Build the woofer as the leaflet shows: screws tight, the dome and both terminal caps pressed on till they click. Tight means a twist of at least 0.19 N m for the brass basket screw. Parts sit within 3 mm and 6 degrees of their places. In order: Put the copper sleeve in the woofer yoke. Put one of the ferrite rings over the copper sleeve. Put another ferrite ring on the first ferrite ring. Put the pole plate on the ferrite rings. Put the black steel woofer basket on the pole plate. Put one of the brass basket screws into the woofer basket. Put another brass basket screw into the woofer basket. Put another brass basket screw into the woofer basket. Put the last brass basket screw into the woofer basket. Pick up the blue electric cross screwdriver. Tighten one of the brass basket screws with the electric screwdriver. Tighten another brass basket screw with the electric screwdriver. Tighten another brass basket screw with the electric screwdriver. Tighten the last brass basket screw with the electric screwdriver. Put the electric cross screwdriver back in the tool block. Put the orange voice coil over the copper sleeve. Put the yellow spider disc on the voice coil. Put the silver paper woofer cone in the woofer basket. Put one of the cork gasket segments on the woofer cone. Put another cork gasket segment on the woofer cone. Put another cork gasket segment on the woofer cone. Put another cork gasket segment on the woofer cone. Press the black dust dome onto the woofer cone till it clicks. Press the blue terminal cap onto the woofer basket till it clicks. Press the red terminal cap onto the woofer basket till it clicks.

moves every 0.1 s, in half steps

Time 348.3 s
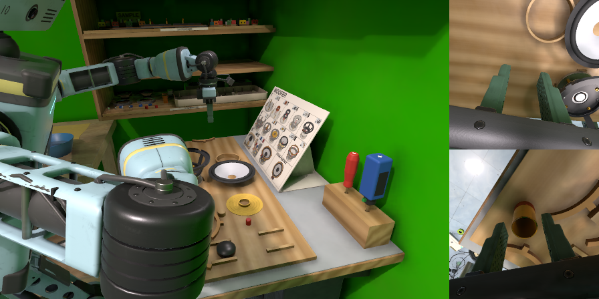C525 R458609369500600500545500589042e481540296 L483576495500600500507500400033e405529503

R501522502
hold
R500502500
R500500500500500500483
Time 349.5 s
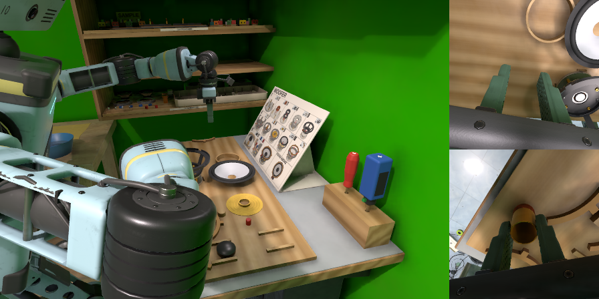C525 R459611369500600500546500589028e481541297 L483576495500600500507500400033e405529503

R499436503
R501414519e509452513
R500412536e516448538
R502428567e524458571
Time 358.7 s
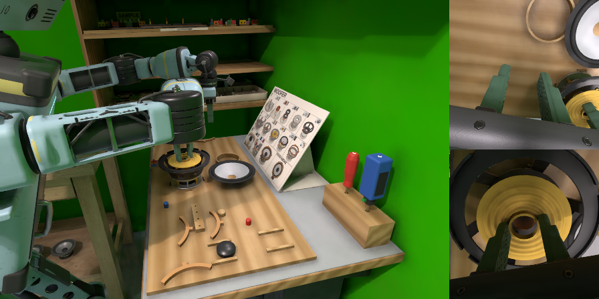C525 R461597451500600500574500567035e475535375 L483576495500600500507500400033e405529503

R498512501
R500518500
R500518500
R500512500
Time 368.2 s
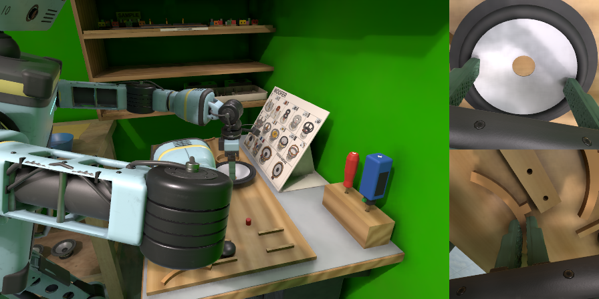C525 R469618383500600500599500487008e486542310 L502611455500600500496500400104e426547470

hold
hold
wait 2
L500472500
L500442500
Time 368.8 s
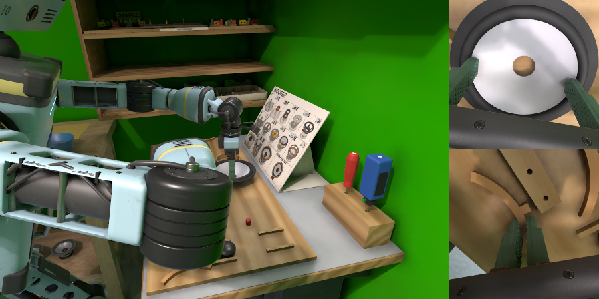C525 R469618383500600500599500487008e486542310 L502607455500600500496500400105e426546471

L503416501
L497406499
L481406496501502502500
L459422497
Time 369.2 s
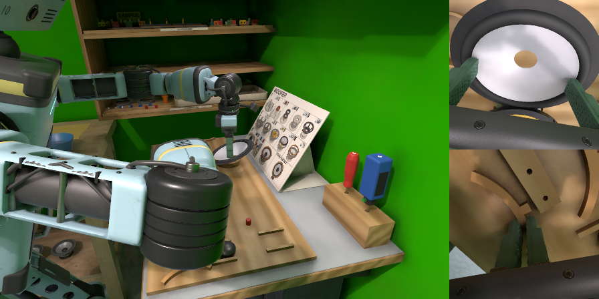C525 R469618383500600500599500487008e486542310 L499588454500600500496500400105e425536475

L436452495500504500500
L415482493498506501500
L404500491e449498578
L398502490499506503500
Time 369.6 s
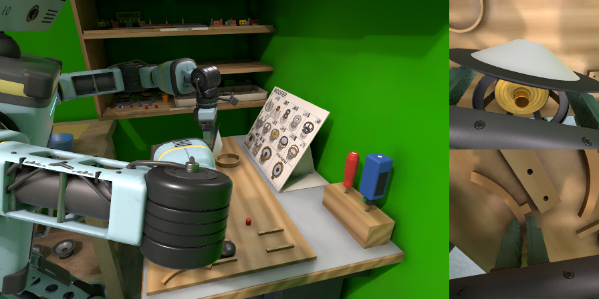C525 R469618383500600500599500487008e486543310 L481584453501600500492501400107e416533492

L396506489499506503500
L398510490498506501500
L424522492
L458534495499502503500
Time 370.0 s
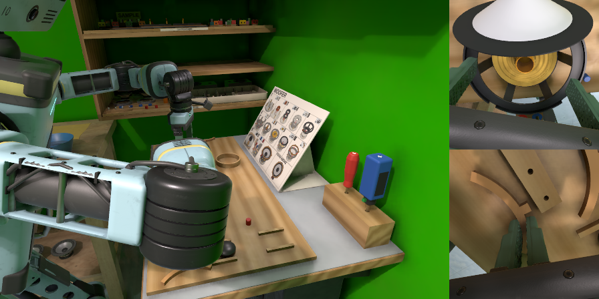C525 R469618383500600500599500487008e486543310 L463587451501600501489501401108e405535504

L483532497
hold
L499502498
hold
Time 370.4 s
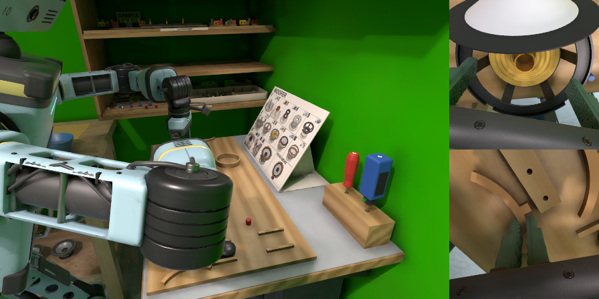C525 R469618383500600500599500487008e486543310 L462590451500600501488501401108e405537504

R500500500500500500515 L500500500
R500500500500500500509 L496482508500502500500
L488458518500504500460
R499480503 L493466546500516500460
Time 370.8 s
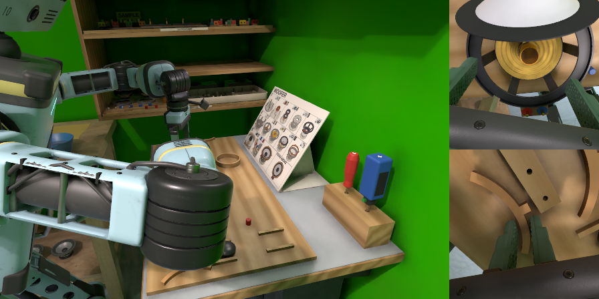C525 R469617383500600500599500487017e486543310 L460584454500600501485501401099e403535506

R500452510502498499513 L505500579500532500460
R502436535508494494500e505466514 L513526600500540500460
R503436568516488491500e508468536 L515536604500542500460
R505440589519484489500e510474549 L514536602500542500460
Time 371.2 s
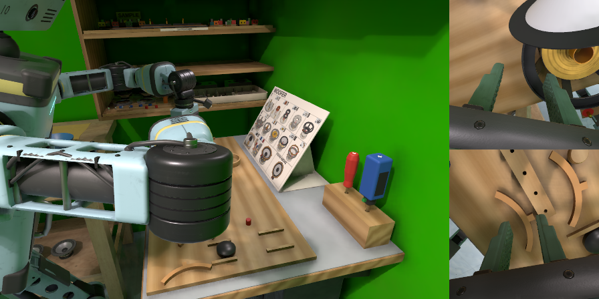C525 R470604393504600509600496493030e487537313 L463590475500600500457500410042e395536511

R504442594521484488500e508478555 L513536600500542500471
R504442594523484487500e506478554 L514534602502544499500
R505442596521482485500 L514534602502544499500
R504442594521482485500 L516536601502542499500
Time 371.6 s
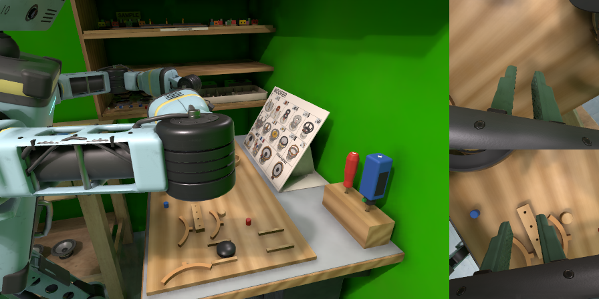C525 R471592414512596525599486505030e488532326 L466597497500600500431500428020e390539514

R504442594523484484500 L514536602502542499500
R506442593522484483500 L514534602502544499500
R504442594520484484500 L514534602502544499500
R502450581517488486500e494478548 L515534599502542499500
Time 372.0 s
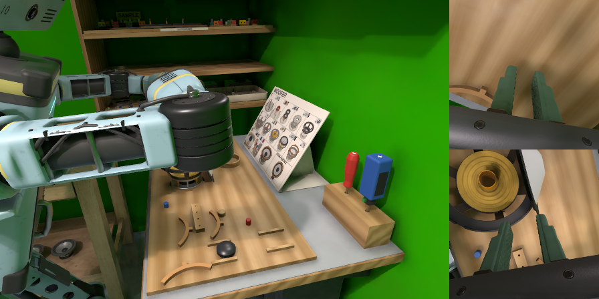C525 R472579434519589541595473513030e488528338 L469605519500600500412500453020e391542514

R503462561514492488500 L516532598502542499500
R502476535509494492500 L516528586502536499500
R502490513 L512522567502530499500
R501498502 L509512542502520499500
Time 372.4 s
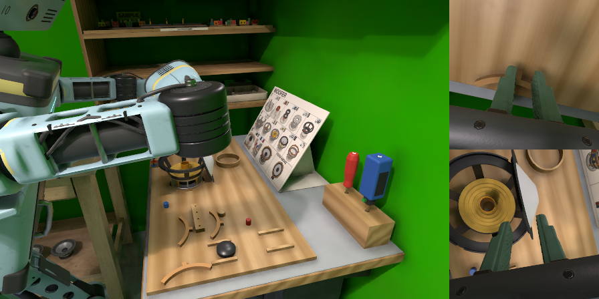C525 R472575441522586546593468515030e487526343 L471611536500600500403500476020e399545508

hold
L504500502
hold
hold
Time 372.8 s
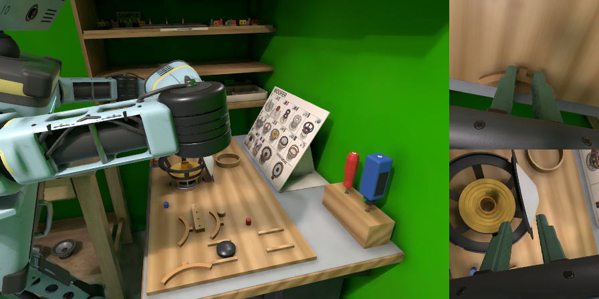C525 R472575441522586546594468515030e487526343 L472611537500600500402500478020e401546506

R503510505
R506522513 L500500500
R508530519499498503500
R509530520
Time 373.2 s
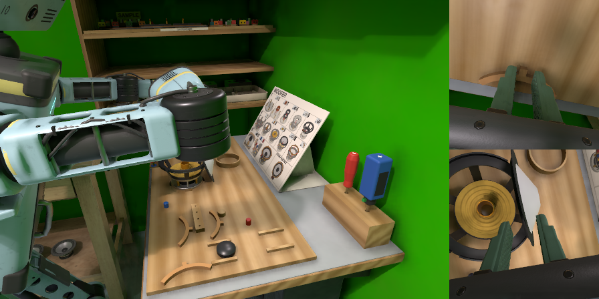C525 R473580444521586546594469516030e487528345 L472611537500600500402500478020e401546506

R507524514
R504514509
hold
hold
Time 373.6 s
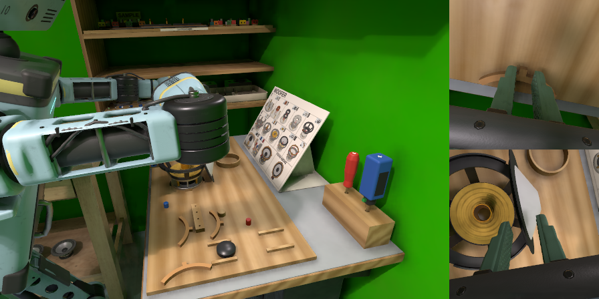C525 R474582446521586546594469516030e486530347 L472611537500600500402500478020e401546506

R500500500500500500470
hold
hold
hold
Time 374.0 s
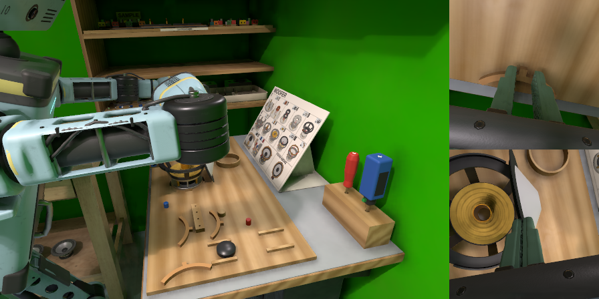C525 R474582446521586546594469516001e486530347 L472611537500600500402500478020e401546506

hold
hold
R519494504
R539486507
R549484508501502502500
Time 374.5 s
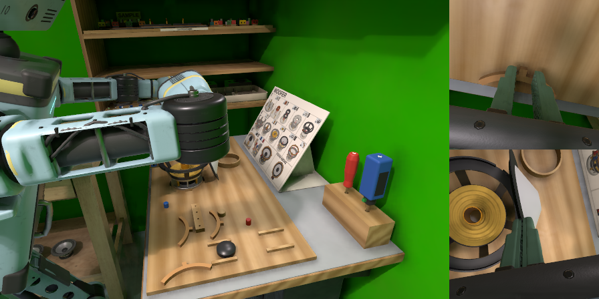C525 R480581447520586546594469516000e486530346 L472611537500600500402500478020e401546506

R552484505502504506500
R555486499507512522500
R555490492512520535500
R556494486514526546500
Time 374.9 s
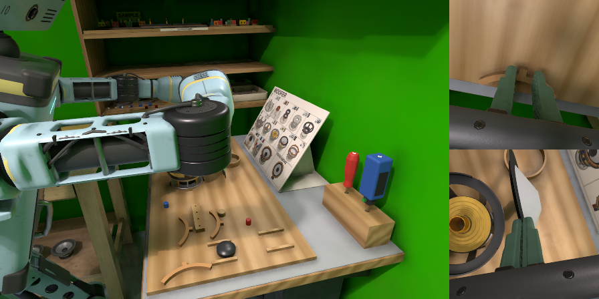C525 R491578446509586550599488504000e487533342 L472611537500600500402500478020e401546506

R555498484515530550500
R550504485513530551500
R548508484513530551500
R542512483515530550500
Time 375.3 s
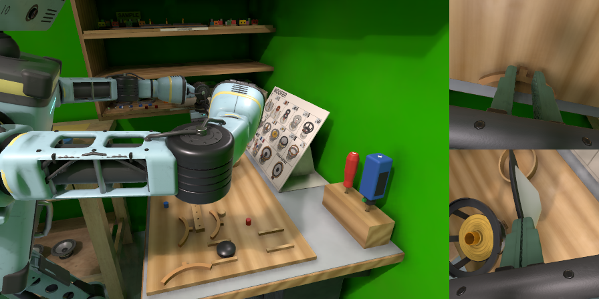C525 R502579442488580559595527482000e488541337 L472611537500600500402500478020e401546506

R539518483515528550500
R536524482515528550500
R533530485514528549500
R529534485513528547500
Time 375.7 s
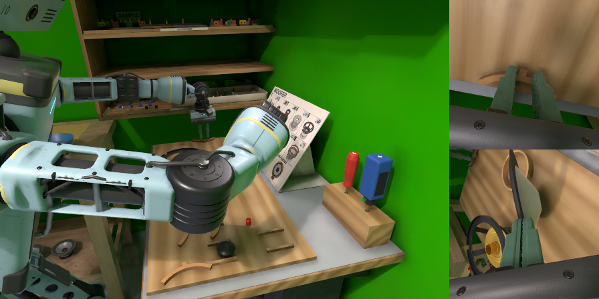C525 R509585439474566571572562469000e487551333 L472611537500600500402500478020e401546506

R524538486513528547500
R520542486513528547500
R515544487514526546500
R511546488513526544500
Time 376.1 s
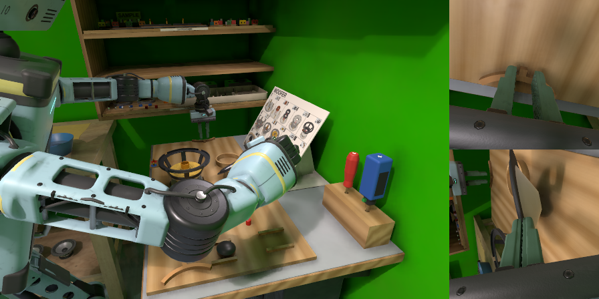C525 R513594436470548582539585464000e484562330 L472611537500600500402500478020e401546506

R507546488512526543500
R504540492510520536500
R503532493508514529500
R502518496504508517500
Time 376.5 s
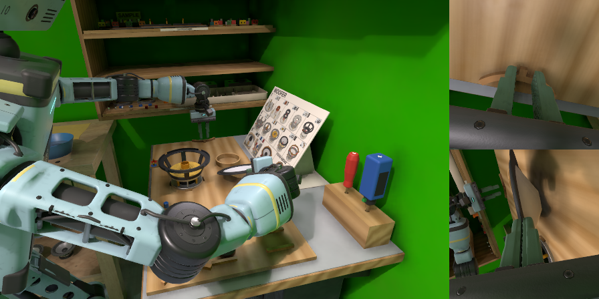C525 R514602434471535589511594467000e480571328 L472611537500600500402500478020e401546506

hold
hold
hold
R498504487
R496508473
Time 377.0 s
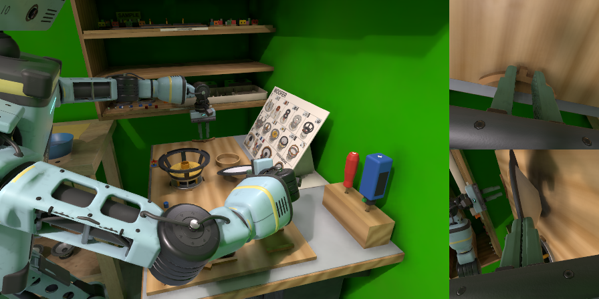C525 R514602433471535589510594467000e479572327 L472611537500600500402500478020e401546506

R496510466
R495508472
R499508484
R499510496
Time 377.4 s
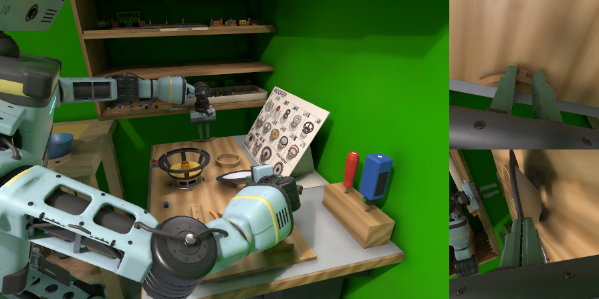C525 R513604427471535589510594467000e478573322 L472611537500600500402500478020e401546506

hold
R500502500500500500540
R500500500500500500540
R500500500500500500540
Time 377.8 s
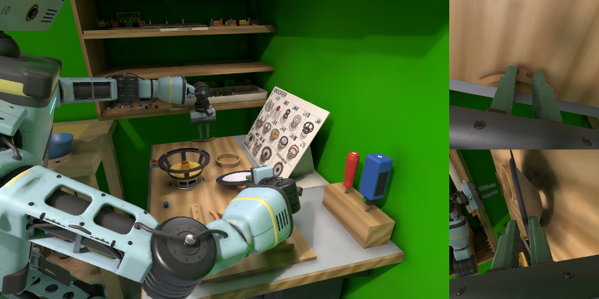C525 R513605427471535589510594467020e478573322 L472611537500600500402500478020e401546506

R500500500500500500540
hold
hold
R502498496e504492495
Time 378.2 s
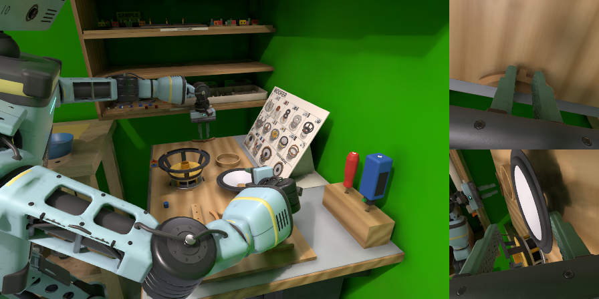C525 R513605427471535589510594467060e478573322 L472611537500600500402500478020e401546506

R507492478
R511480463
R508452470
R502432489495498496534
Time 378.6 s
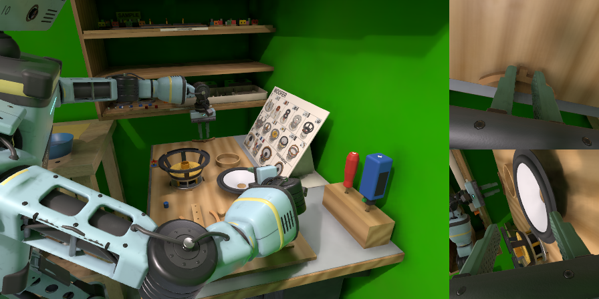C525 R515600422472535589510594467060e479570316 L472611537500600500402500478020e401546506

R493450515475496485500
R489482534456492475500
R488504542447490469500
R487514541446488467500
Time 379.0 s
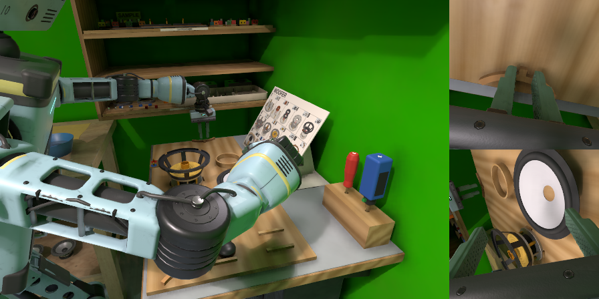C525 R513594427475562575527578444094e485556322 L472611537500600500402500478020e401546506

R486518536444488468500
R489518537444486471500
R489516537442484472500
R488516535443484474500
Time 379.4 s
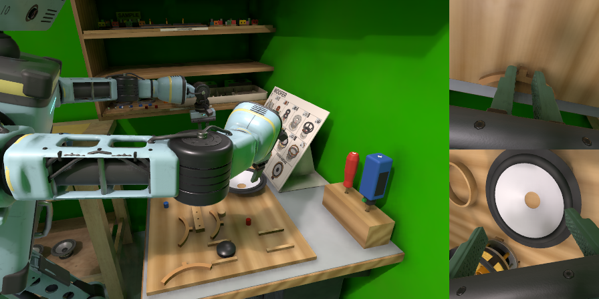C525 R511598435487591540548541423094e487542343 L472611537500600500402500478020e401546506

R488518535441482475500
R488524532444484478500
R491532523462488487500
R494538509482494495500
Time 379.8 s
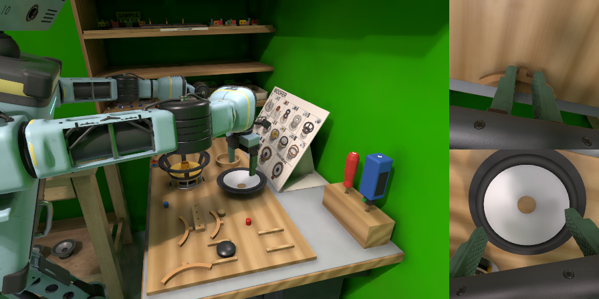C525 R509603442499600503561503421094e477538371 L471611537500600500402500478020e401546506

R499528498
R500512500499500498500
hold
hold
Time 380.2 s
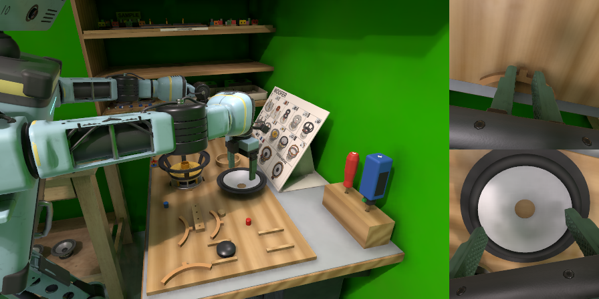C525 R509607442500600500561500421094e476540373 L472611537500600500402500478020e401546506

hold
hold
R501518497
R502534496
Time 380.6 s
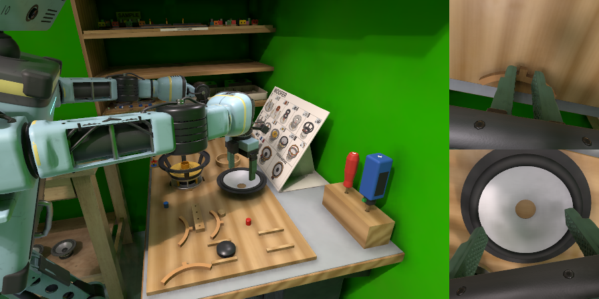C525 R509608442500600500561500421094e476541373 L472611537500600500402500478020e401546506

R502532499
R501516502500500500513
R500506500
hold
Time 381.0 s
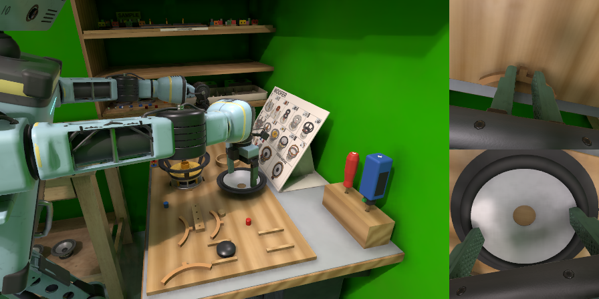C525 R509612442500600500561500421104e475543374 L472611537500600500402500478020e401546506

hold
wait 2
R500470500
R500436500
R494408502
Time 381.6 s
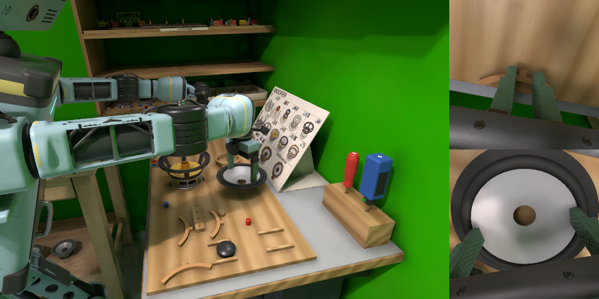C525 R509606441500600500561500421104e476539373 L472611537500600500402500478020e401546506

R481404504
R457410508500498500500
R430430514500496500500
R408458517500496500500
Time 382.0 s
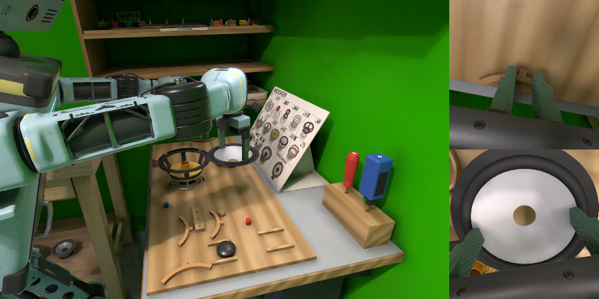C525 R500587443501600500562500422104e478529369 L472611537500600500402500478020e401546506

R397482520499496503500
R393496520499496503500
R392500523500496500500e489484515
R394504522500494500500
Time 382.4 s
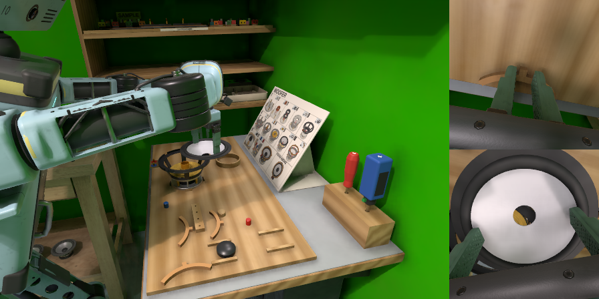C525 R477585448501600500565500424104e477525370 L472611537500600500402500478020e401546506

R399510519
R427526514499496503500
R462534509
R487526502
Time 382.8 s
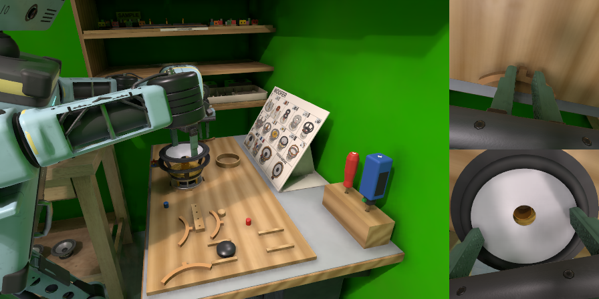C525 R461590451500600500567500425104e474527375 L472611537500600500402500478020e401546506

hold
R500500500
hold
hold
R501502502
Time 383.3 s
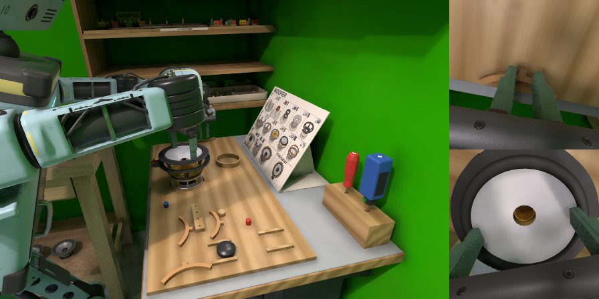C525 R461591451500600500567500426104e474527375 L472611537500600500402500478020e401546506

R501504502
R501512502
R500518500
R500518500
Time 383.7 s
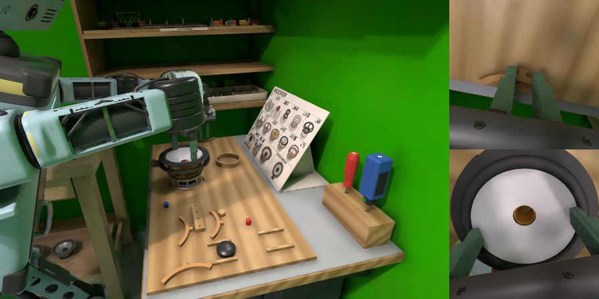C525 R461593451500600500567500426104e474529375 L472611537500600500402500478020e401546506

R502512499
hold
hold
hold
R500506500
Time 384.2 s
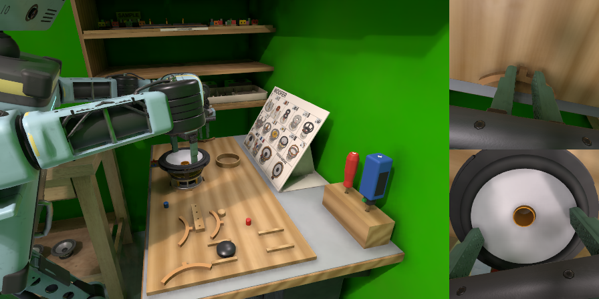C525 R461595451500600500567500426104e474530375 L472611537500600500402500478020e401546506

R500514500
R500514500
R498512501
hold
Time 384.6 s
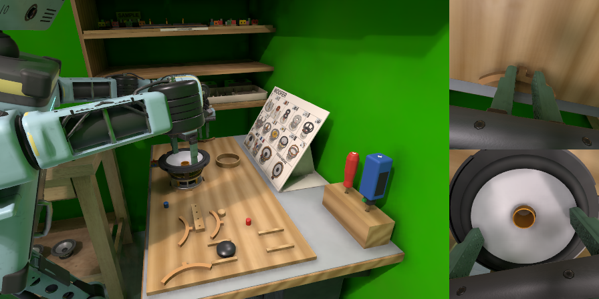C525 R461596451501600499567499426104e474530376 L471611537500600500402500478020e401546506

R498510501502500503490
hold
hold
hold
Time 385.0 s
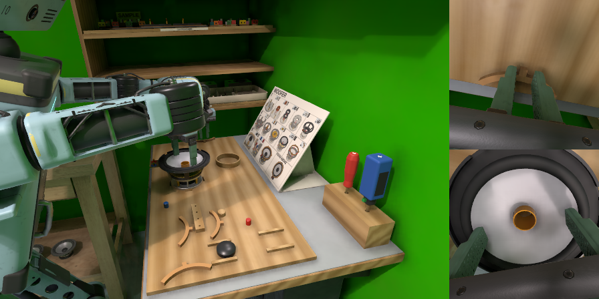C525 R461597451500600499567500426094e474531376 L472611537500600500402500478020e401546506

R500494500
R500472500
R501448497
R502438479502494499500
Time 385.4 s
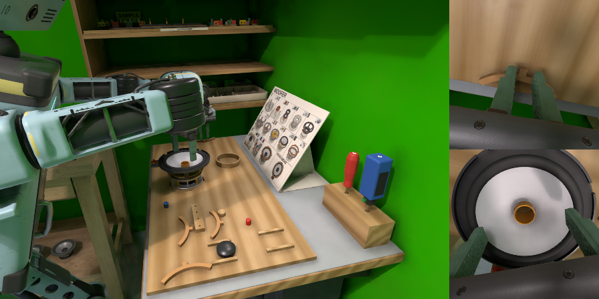C525 R461591451500600500567500426094e474528375 L472611537500600500402500478020e401546506

R506444455500486500460
R510474430500480500460
R511510413500474500460
R512534407500472500460
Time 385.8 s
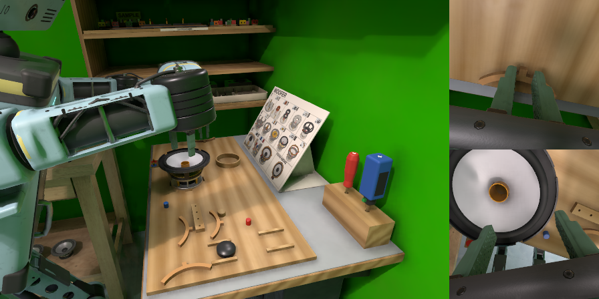C525 R463586437500600501577500436065e481524362 L472611537500600500402500478020e401546506

R511540410498474501460
R511540410498474501469
R511540410500472500500
R511540410500472500500e516512417
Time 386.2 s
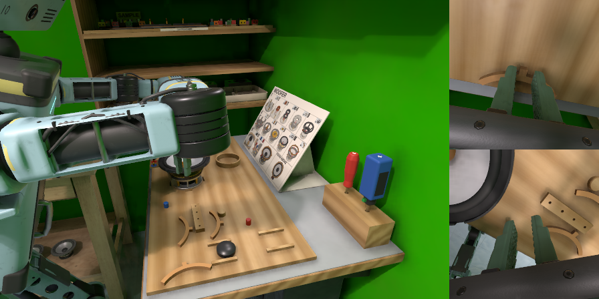C525 R465594417500600501588500453019e487528343 L472611537500600500402500478020e401546506

R511540410500474500500e509510418
R511538410499474498500
R511540410497474499500
R511542410498474501500
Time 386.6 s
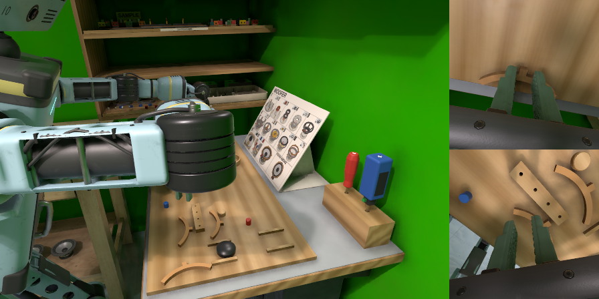C525 R468603397500600500596500472019e488531325 L472611537500600500402500478020e401546506

R510542416500474500500
R507540437500480500500
R506534462500488500500
R503520483
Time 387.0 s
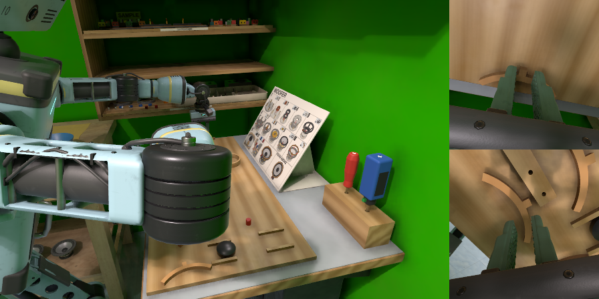C525 R469611384500600501599500487019e486536311 L472611537500600500402500478020e401546506

hold
hold
hold
R500518500500498500500
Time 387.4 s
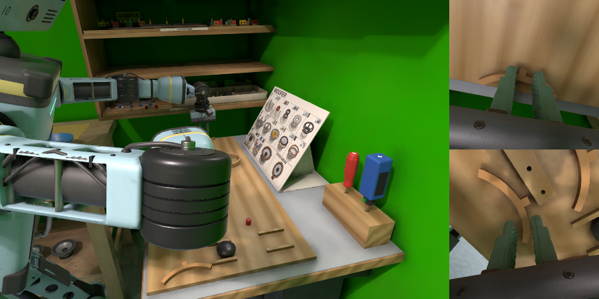C525 R469612383500600501599500487019e486536310 L472611537500600500402500478020e401546506

R500534500500496500500e501510509
R500530500
R501514502
hold
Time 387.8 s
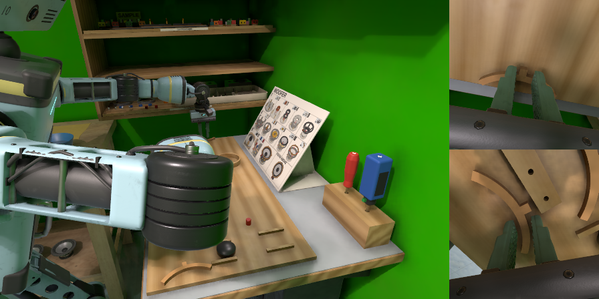C525 R469618383500600500599500489019e486538311 L472611537500600500402500478020e401546506

hold
R500500500500500500481
hold
hold
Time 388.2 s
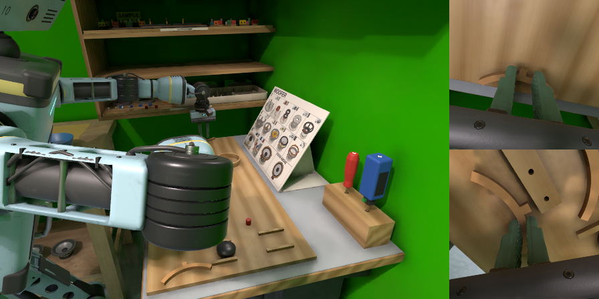C525 R469618383500600500599500489008e486538312 L472611537500600500402500478020e401546506

hold
hold
hold
R500468500
R500434500
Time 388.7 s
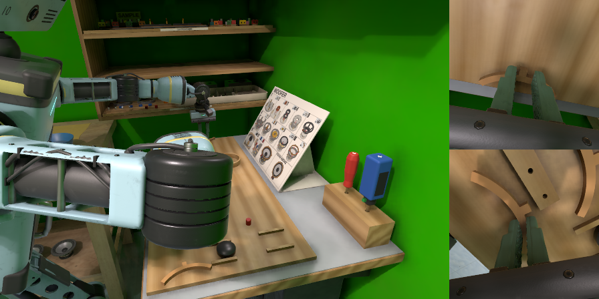C525 R469613383500600501599500489008e486537311 L472611537500600500402500478020e401546506

R500410507500502500500
R501402519498506501500
R504412545498516501500e506450540
R507434573498528501500
